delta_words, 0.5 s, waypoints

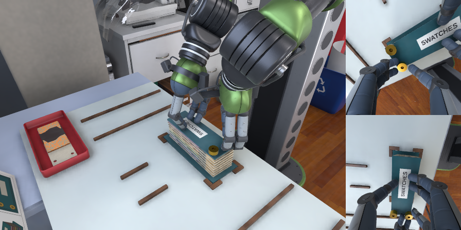R 26 351 449, 0 100 0, 69 0 72, 20, tips 0 -19 145, 12 18 147, -12 18 146. L 108 350 382, 0 100 -1, -2 1 100, 21, tips 0 19 146, 12 -19 148, -12 -18 147. Base. Camera 446, -2 60 80, 100 3 0

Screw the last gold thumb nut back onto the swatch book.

R down 3 away 1 tipaway 0 open 2t500500501i500503502m500500500 L left 3 down 1 ccw 30 open 1t500501500i500499499m500499500 B500500500
